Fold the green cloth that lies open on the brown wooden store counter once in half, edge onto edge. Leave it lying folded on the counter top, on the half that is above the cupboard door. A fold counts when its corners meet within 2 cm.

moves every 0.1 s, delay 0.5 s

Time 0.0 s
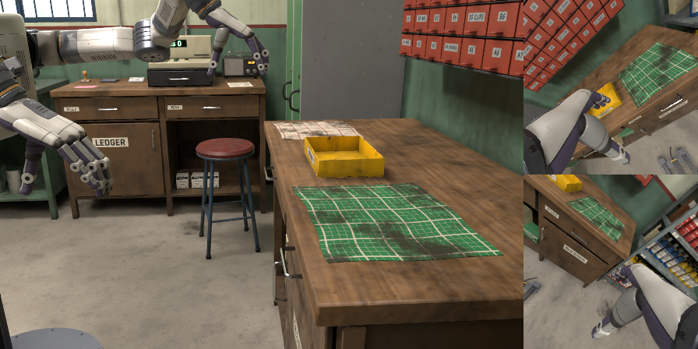C519 R429557407500600500600500507096t515488623i521606624m504606625r487607622l472604602e352446402 L488524506500600500400500493096t515512623i521394624m504394625r487393622l472396602e425510571

hold
B503500500
B511500500
B522500500
B533500500
B543500500
B551500500
B558500500
B563501500
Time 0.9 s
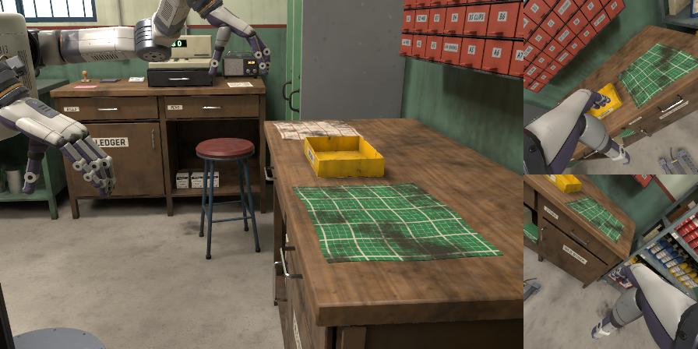C519 R432556407500600500600500507096t515488623i521606624m504606625r487607622l472604602e357446402 L491523506500600500400500493096t515512623i521394624m504394625r487393622l472396602e429510571

B566501500
B567500500
B566500500
B564500500
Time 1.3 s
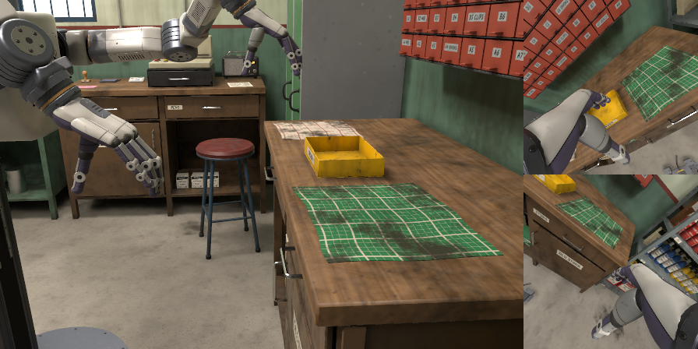C519 R454556409500600500600500507096t515488623i521606624m504606625r487607622l472604602e378446404 L513524508500600500400500493096t515512623i521394624m504394625r487393622l472396602e450510572

B560500500
B553500500
B545500501
B536500501
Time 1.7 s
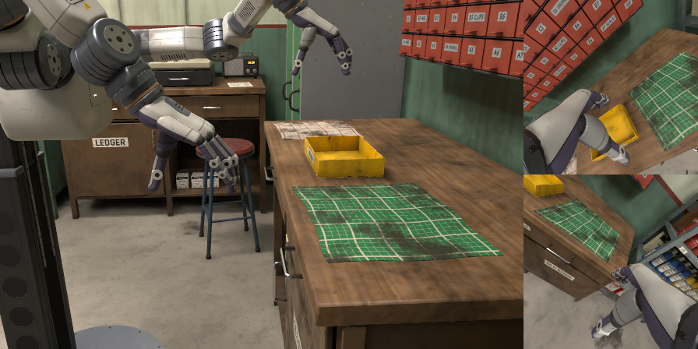C519 R484557411500600500600500507096t515488623i521606624m504606625r487607622l472604602e407446406 L543524510500600500400500493096t515512623i521394624m504394625r487393622l472396602e479510574

B527500500
B516500499
hold
hold
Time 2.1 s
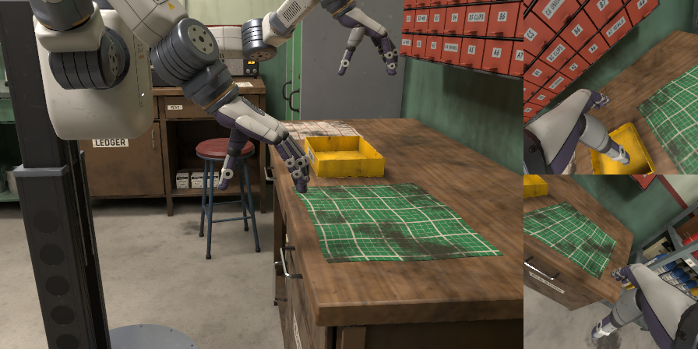C519 R508557413500600500600500507096t515488623i521606624m504606625r487607622l472604602e431446408 L567525512500600500400500493096t515512623i521394624m504394625r487393622l472396602e503510576

hold
hold
hold
R514501503t500502501i500498501m500498500r500498500l500498501 L498502496t500498501i500502501m500502500r500502500l500502501
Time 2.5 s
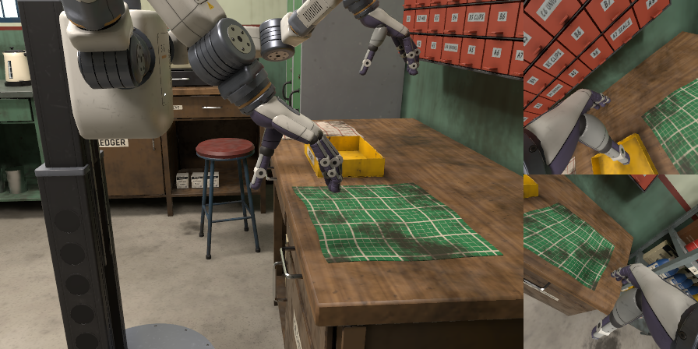C519 R515557413500600500600500507096t515488623i521606624m504606625r487607622l472604602e439446408 L574525512500600500400500493096t515512623i521394624m504394625r487393622l472396602e511510577

R526501506t500505501i500495501m500495500r500495500l500497502 L492503492t500496501i500505501m500505500r500505500l500503502
R537503509500499500500t500504501m500495500r500495500 L488507487500499500500t500496501m500505500r500505500e500499497
R544505511t500504501i500496500m500495500r500496500 L487513485t500496501i500503501m500501500r500504500l500502501e500497498
R549508512t500507501i500497500m500499500l500498501 L486519484500499500500t500492502i500504501m500501500l500502501e500504498
